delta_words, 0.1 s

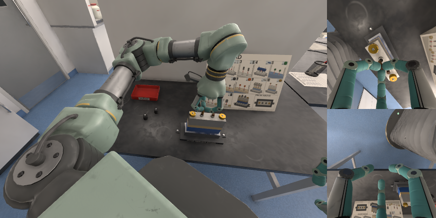R 343 299 38, 0 100 0, -80 0 60, 41, tips 0 -29 146, 24 14 146, -24 14 146. L 159 344 328, 0 100 0, 11 0 99, 5, tips 0 11 132, 9 -5 132, -9 -5 132. Base. Head 37 46. Camera 1331, 0 72 69, 100 0 0

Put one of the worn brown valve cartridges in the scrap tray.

R right 0 open 1t500500500i500500500m500500500 L left 1 up 12 away 1 tipaway 0 close 5t500499499i498502499m501501499 B500500500 E500500
